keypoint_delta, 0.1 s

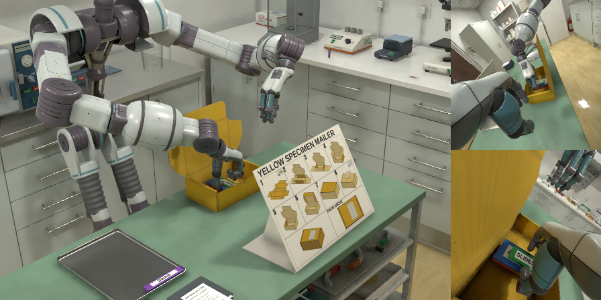R -14 986 1843, 0 100 0, 70 0 71, 26, tips 24 26 133, 25 91 135, 9 54 93. L 139 822 2044, -4 100 -8, 42 9 91, 44, tips 21 -26 153, 30 -90 155, 6 -90 154. Base. Camera 1905, -1 42 91, 100 2 0

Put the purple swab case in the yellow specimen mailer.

R501474499496500497502500503t500499500i500500500m500500500 L500500500502500504498499496t500500500i500500500m500500500 B500500500
